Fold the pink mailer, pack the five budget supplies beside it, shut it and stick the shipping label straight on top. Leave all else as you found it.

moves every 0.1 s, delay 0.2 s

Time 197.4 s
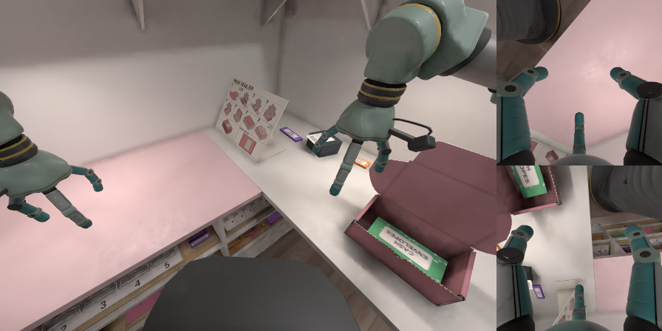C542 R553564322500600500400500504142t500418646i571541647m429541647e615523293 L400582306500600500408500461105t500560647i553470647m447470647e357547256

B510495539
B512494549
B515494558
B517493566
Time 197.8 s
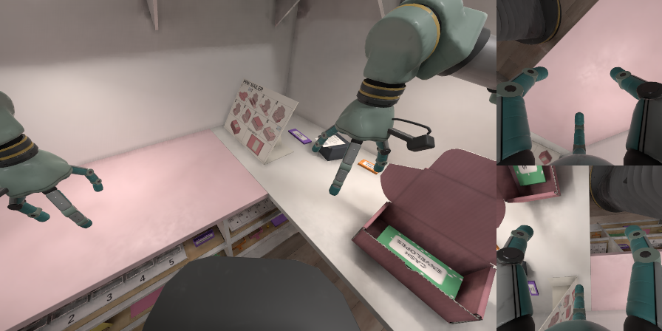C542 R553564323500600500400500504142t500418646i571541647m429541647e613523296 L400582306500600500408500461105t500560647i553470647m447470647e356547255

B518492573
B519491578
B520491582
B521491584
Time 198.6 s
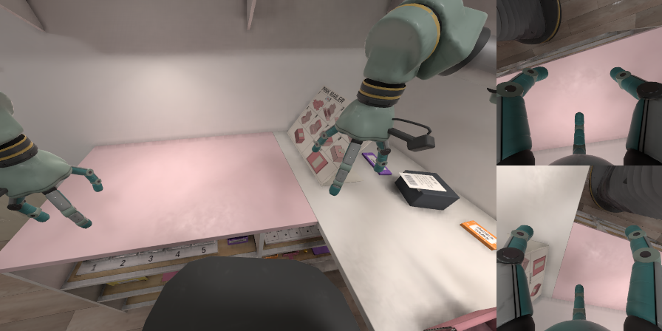C542 R553564322500600500400500504142t500418646i571541647m429541647e613523298 L400582306500600500408500461105t500560647i553470647m447470647e356547253

B518493573
B516493566
B514493558
B512494549
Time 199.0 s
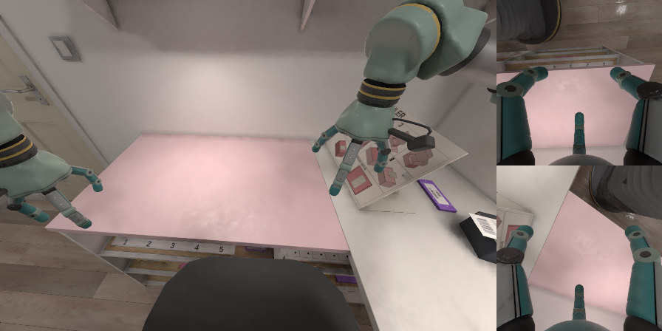C542 R553564322500600499400500504142t500418646i571541647m429541647e614523293 L400582306500600500408500461105t500560647i553470647m447470647e356547256

B510496539
B507497529
B504498517
hold
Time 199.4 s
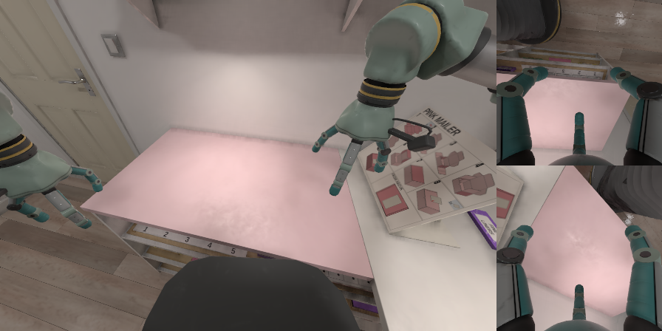C542 R553564322500600500400500504142t500418646i571541647m429541647e614523293 L400582306500600500408500461105t500560647i553470647m447470647e356547256

hold
hold
hold
hold
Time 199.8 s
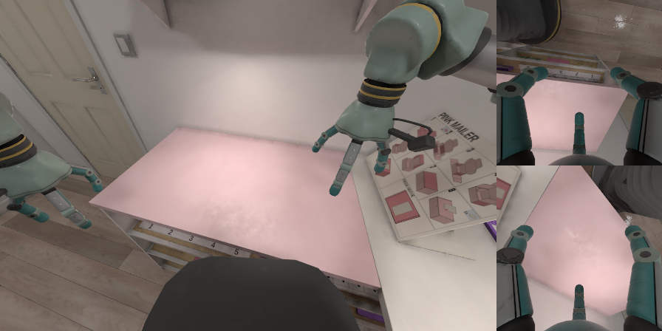C542 R553564322500600500400500504142t500418646i571541647m429541647e614523293 L400582306500600500408500461105t500560647i553470647m447470647e357547256

R520508486500517500500t500507501i495497500m505497500
R539516473500534500500t500513501i490494500m510494500
R557522461500547500500t500512500
R563523457501551500500t500509499i492495499m509495499
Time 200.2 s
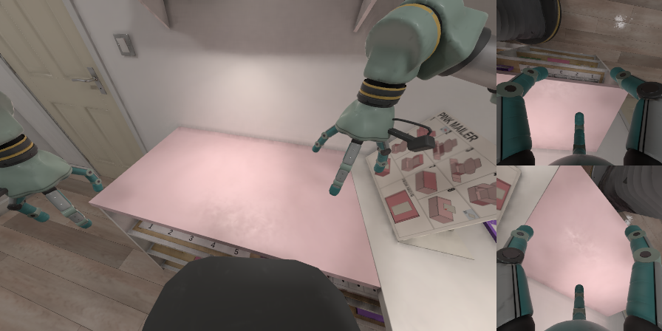C542 R554564322500600500400500507142t500420647i570540647m430540647e615524293 L400582306500600500408500461105t500560647i553470647m447470647e357547256

R563523456500552500500t500505499i491495499m509495499
R561523457500552500500t500504500i491495500m509495500
R560523457499551500500t500505500i490494500m510494500
R561523458500549500500t500506500i496497500m505497500
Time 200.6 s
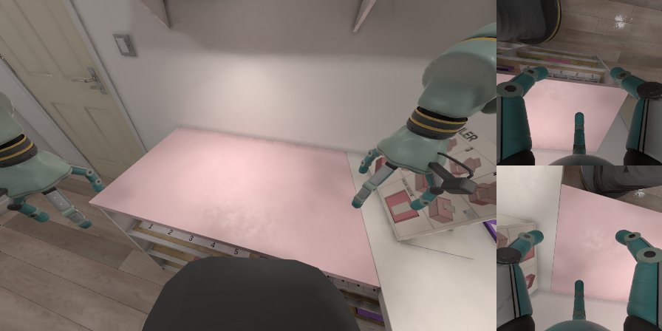C542 R573572309500600501420499559116t500434647i557533647m443533647e631534276 L400582306500600500408500461105t500560647i553470647m447470647e356547256

R564521460500545499500t500508500i496498500m504498500
R568519464500542499500t500508500i497498500m503498500
R571518467499537499500t500503501i490494500m510494500
R572517470499534500500t500499500i498499500m502499500
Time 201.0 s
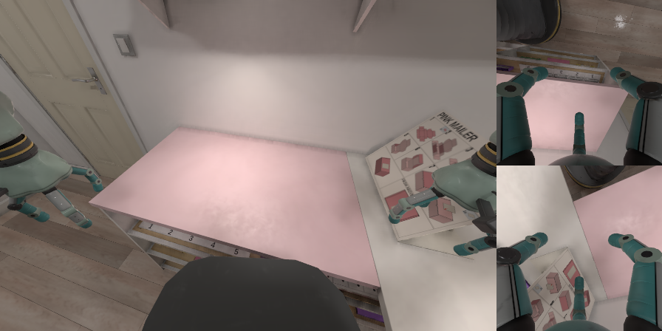C542 R597581294500600501471499596098t500442647i549528647m451528647e644547244 L400582306500600500408500461105t500560647i553470647m447470647e356547256

R573514472500529500500t500501500
R573510474500523499500t500503499
R575507475500516499500
R577505477500510499500
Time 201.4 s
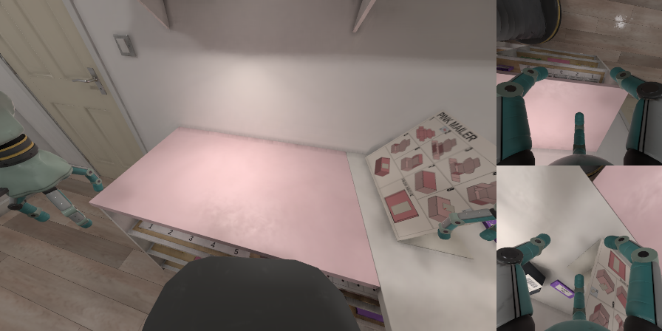C541 R618586286499600500506500600091t500443647i545526647m455526647e645554226 L400582306500600500408500461105t500560647i553470647m447470647e356547257

R577503478500506499500
R577502481500504499500
R576505490500504499500
R575509504500505499500
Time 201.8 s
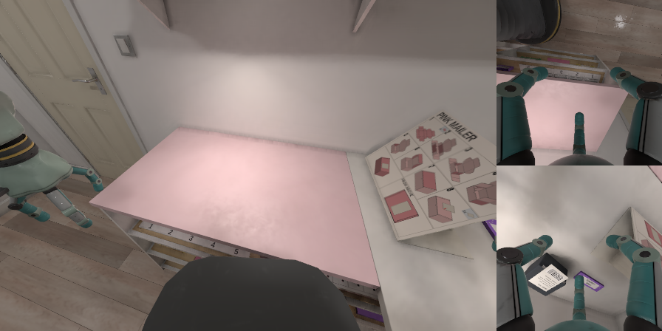C541 R643589278499600500522500598091t500447646i546527647m454527647e643555212 L400582307500600500408500461105t500560647i553470647m447470647e356547257

R568514523500506499500
R559516538499506501500
R543515545499506505500
R528511545498506511500
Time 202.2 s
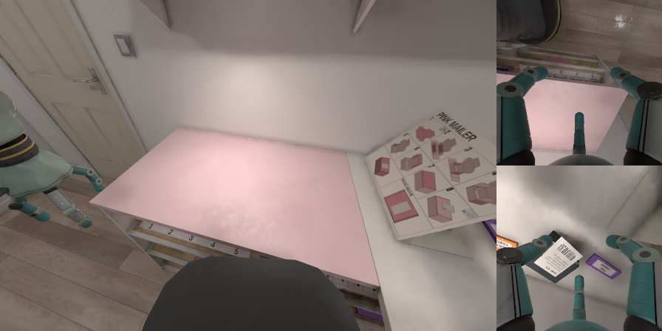C541 R668592277499600500528500596091t500447646i546527647m454527647e644553215 L400582307500600500408500461105t500560647i553470647m447470647e356547257

R516508541498506513500
R509505534498505513500
R506503525499503509500
R503500514
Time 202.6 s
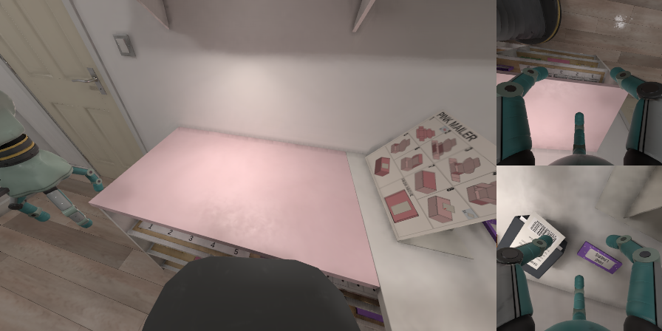C542 R680596291488599498536506593091t500447646i546527647m454527647e645552238 L400582306500600500408500461105t500560647i553470647m447470647e356547257

hold
R499498501500500500500
R499498499
hold
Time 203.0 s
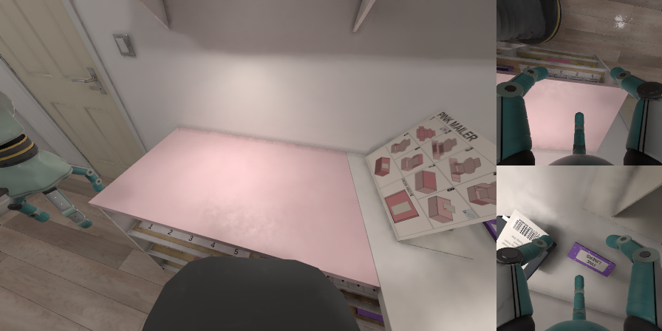C542 R682597297480598497538510592091t500447646i546527647m454527647e643551251 L400582306500600500408500461105t500560647i553470647m447470647e356547256

hold
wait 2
R498498500
R497498500
hold
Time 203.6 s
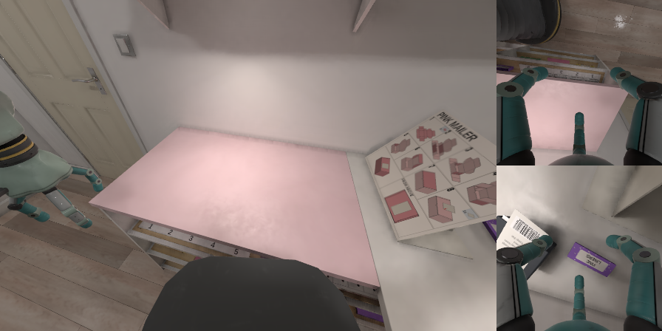C542 R682597297480598497538511592091t500447646i546527647m454527647e643551252 L400582306500600500408500461105t500560647i553470647m447470647e356547256

R498498499
hold
hold
R514512503501500491500t500501500i499499500m501499500
R528527508502500483500
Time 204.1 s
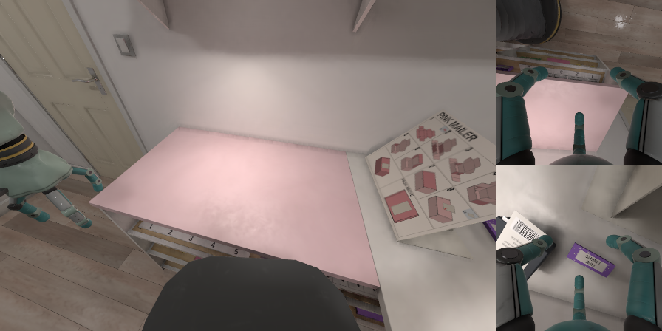C542 R681597298480598497538510592091t500447646i546527647m454527647e643551251 L400582306500600500408500461105t500560647i553470647m447470647e356547257

R532540509503500481500
R524545507503500486500e502513495
R513546503502501492500
R505545500
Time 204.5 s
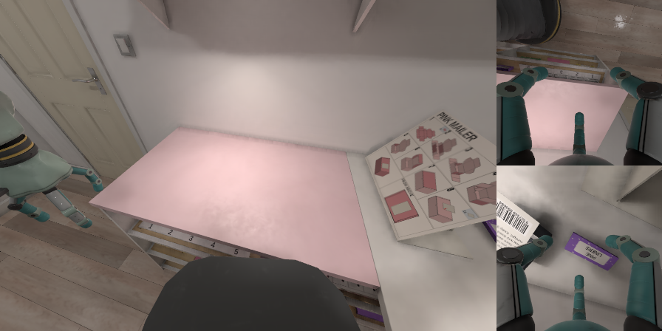C542 R689607300495600499538503592089t500447646i546526647m455526647e643555251 L400582306500600500408500461105t500560647i553470647m447470647e356547257

R501538499
R499529499
R499517499
hold
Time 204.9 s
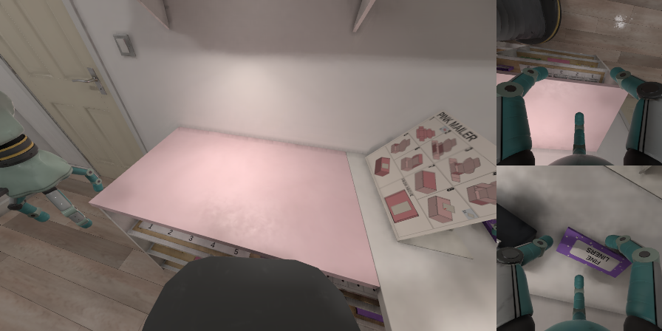C542 R692621301500600500539500592089t500447646i546526647m455526647e643559250 L400582306500600500408500461105t500560647i553470647m447470647e356547257

hold
hold
hold
R499499499t500505500i496498500m504498500
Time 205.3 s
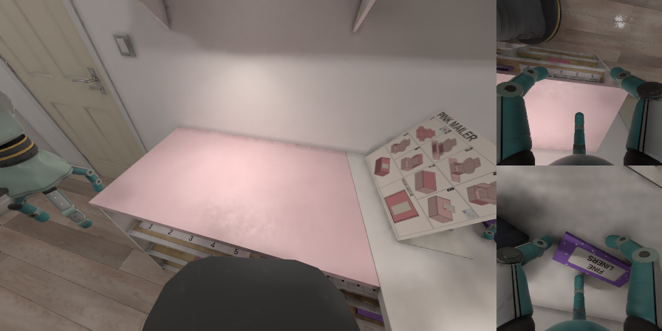C542 R692625301500600500539500592089t500447646i546526647m455526647e643560250 L400582306500600500408500461105t500560647i553470647m447470647e356547257

R499501500
Rt500505500i496498500m504498500
Rt500505500i496498500m504498500
Rt500505500i496498500m504498500
Rt500505500i496497500m504498500
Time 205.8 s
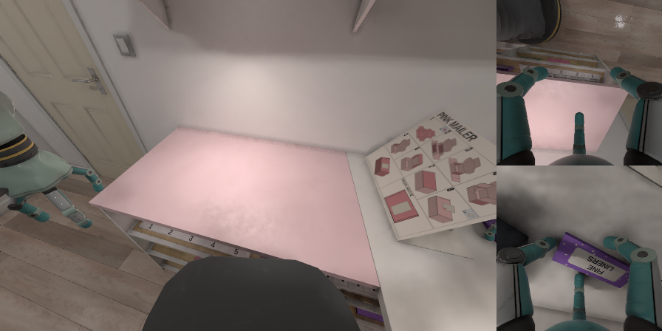C542 R692625301500600500539500592081t500452646i542524647m458524647e643560250 L400582306500600500408500461105t500560647i553470647m447470647e356547257

Rt500505500i496497500m504497500
Rt500505500i496497500m504497500
Rt500505500i495498500m504497500
Rt500505500i495498500m504498500
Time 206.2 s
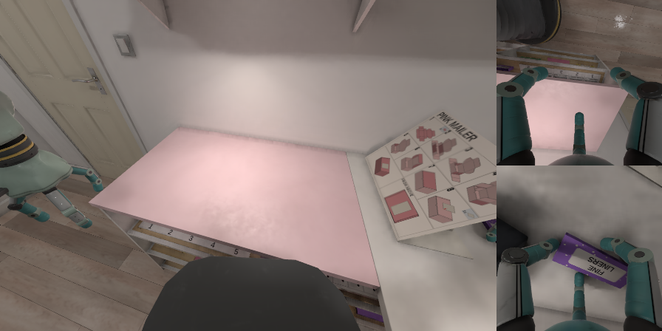C542 R692625301500600500539500592071t500458646i538522647m461522647e643560250 L400582306500600500408500461105t500560647i553470647m447470647e356547257

Rt500505500i495498500m505498500
Rt500505500i495497500m505498500
Rt500505500i495497500m505498500
Rt500501500i498499500m502499500
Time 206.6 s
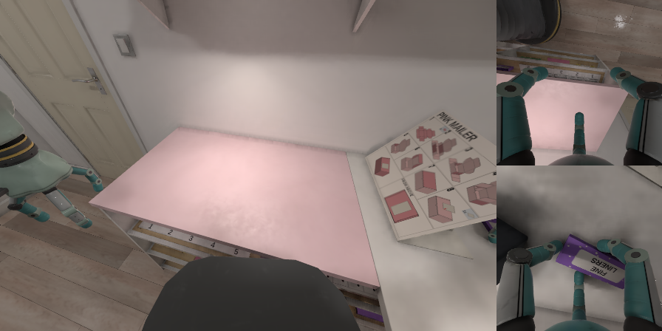C542 R692625301500600500539500592059t500464646i533519647m466520647e643560250 L400582306500600500408500461105t500560647i553470647m447470647e356547257

Rt500504499i494496498m506496498
Rt500507498i490494497m511494497
hold
R499496499t500507498i490495497
R499484499
R499469500
R499451500
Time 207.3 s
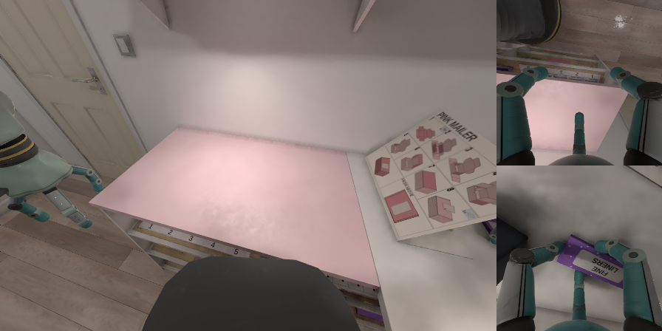C542 R692625301500600500539500592055t500466646i531518647m468519646e643560250 L400582306500600500408500461105t500560647i553470647m447470647e356547257

R498441498500497500500
R493439487500487500500
R488445475500474500500
R482458462500462500500
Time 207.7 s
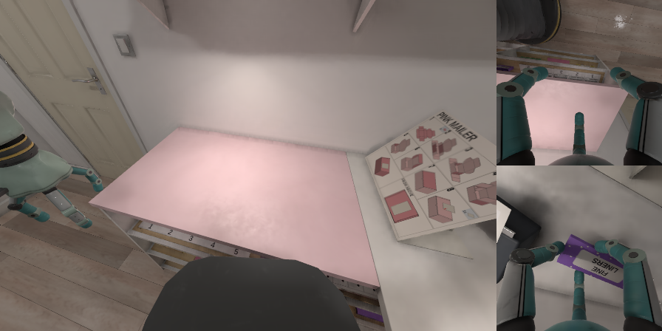C542 R692610301500600500538500593055t500466646i531518646m468519646e643556250 L400582306500600500408500461105t500560647i553470647m447470647e356547256

R477470455500454500500
R472479456500449500500
R469483461500447500500
R465486466500447500500
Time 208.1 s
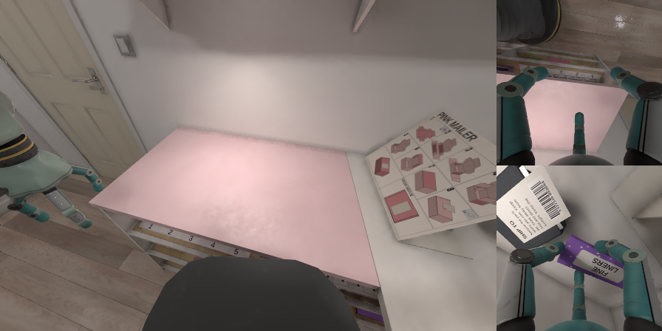C541 R685596287500600500488500599055t500466646i531518646m468519646e645552231 L400582306500600500408500461105t500560647i553470647m447470647e356547257

R463487470500447500500e495497458
R460488474499447501500e494497464
R457489478499447501500e493497467
R447490486500448501500e494497474
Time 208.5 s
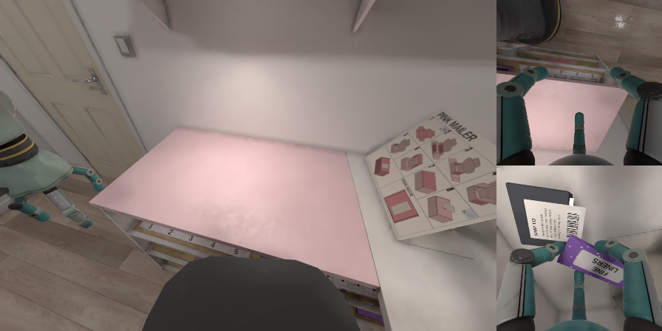C541 R673591277501600501433500574055t500467646i531518646m468518646e644551215 L400582307500600500408500461105t500560647i553470647m447470647e356547257

R438492494500449501500e495498480
R428492506500453501500
R424493515500458500500
R422493521500462500500
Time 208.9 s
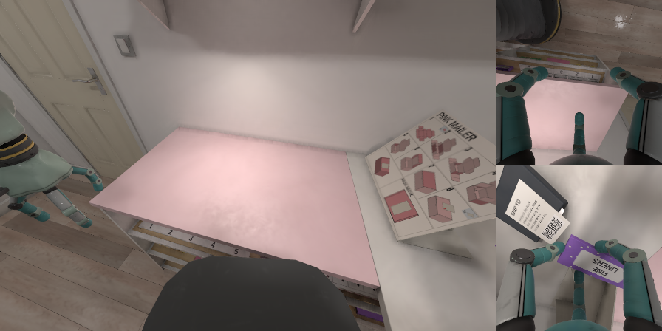C541 R657589274500600500405500530055t500467646i531517646m468518646e642550208 L400582307500600500408500461105t500560647i553470647m447470647e356547257

R424493522500465501500
R426491523500470501500i490497497
R428489525500476501500
R428486528500483501500
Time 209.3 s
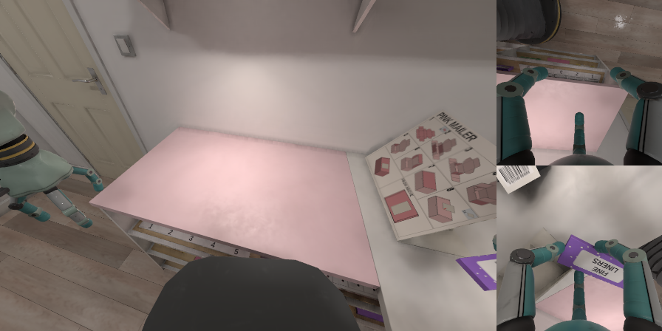C541 R632587280501600500401501486055t500467646i531517646m468518646e643550213 L400582307500600500408500461105t500560647i553470647m447470647e356547257

R427483530500488501500
R426480533500492501500e494498590
R427478534500494501500
R429476536500495501500
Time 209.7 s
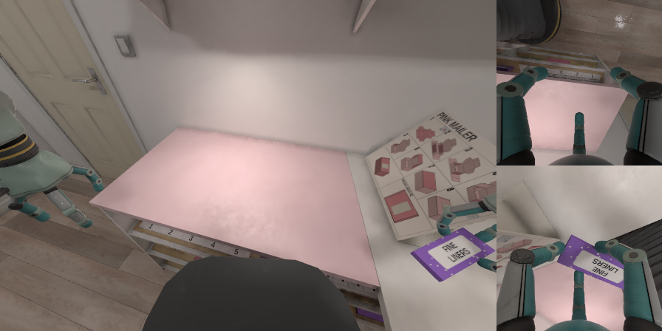C541 R608583289501600500406501466054t500467646i530518646m467518646e645550233 L400582307500600500408500461105t500560647i553470647m447470647e356547257

R431474537500496501500e469476589
R433473537500496501500e463473582
R434472536500496501500e458468573
R435472535500496501500e453469567
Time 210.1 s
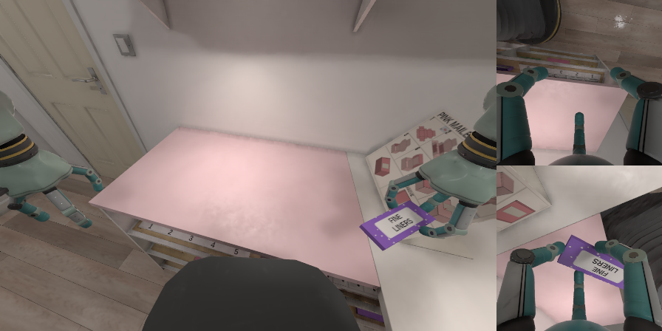C542 R584575301500600500408500461054t500467646i530518646m467518646e639547264 L400582306500600500408500461105t500560647i553470647m447470647e356547256

R436472535500496501500e449471561
R441473533e449475553
R448477530501497500500e453477542
R461482522e464478527
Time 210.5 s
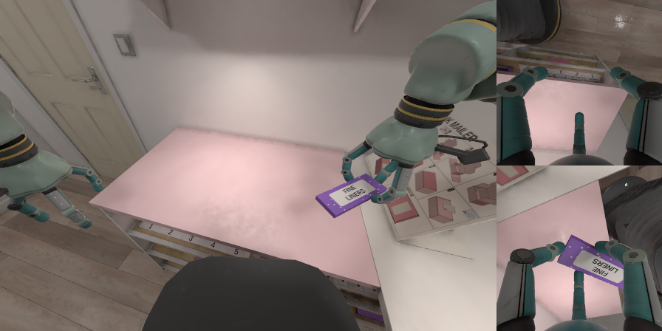C542 R562566314500600500410500457054t500467646i530518646m467518646e624536288 L400582306500600500408500461105t500560647i553470647m447470647e357547256

R474487514501498500500e475483516
R487492507e488491507
hold
Rm511496497
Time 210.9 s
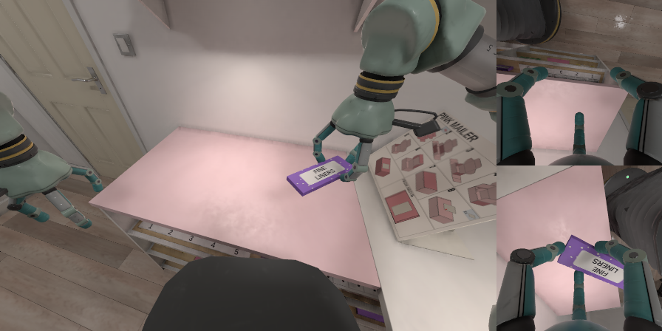C542 R549560321501600500411501454054t500467646i530518646m467518646e611528299 L400582306500600500408500461105t500560647i553470647m447470647e357547256

hold
hold
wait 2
R502499498
hold
